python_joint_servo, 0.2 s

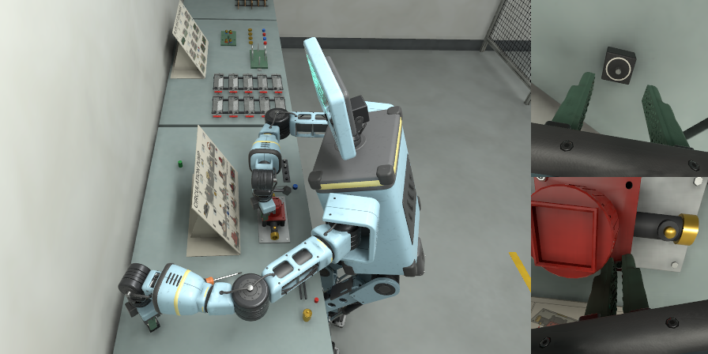R joints 108 -2 -91 100 -93 95 -117, 341 79 65, -4 -9 -99, -63 77 -5, 7. L joints 104 60 -79 57 85 -89 52, 550 573 65, -1 0 -100, -82 57 0, 50. Torso joints 428. Base. Camera 88 1047 1260, 18 -69 -70, -95 -30 4
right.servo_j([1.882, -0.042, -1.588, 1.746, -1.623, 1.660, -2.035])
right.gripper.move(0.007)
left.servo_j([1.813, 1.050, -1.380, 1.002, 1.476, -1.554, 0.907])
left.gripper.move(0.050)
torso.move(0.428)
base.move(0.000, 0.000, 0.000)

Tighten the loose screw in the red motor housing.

right.servo_j([1.880, -0.042, -1.590, 1.746, -1.626, 1.658, -2.035])
right.gripper.move(0.000)
left.servo_j([1.813, 1.049, -1.380, 1.001, 1.476, -1.554, 0.906])
